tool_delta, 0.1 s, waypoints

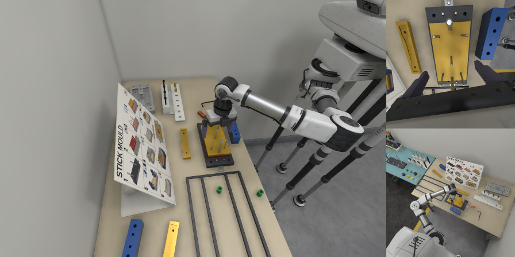R 135 600 529, 0 100 -1, 94 0 34, 110. Base. Camera 1564, 4 74 67, 100 -5 0

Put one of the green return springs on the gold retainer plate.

R449482481500500486500 B500501500
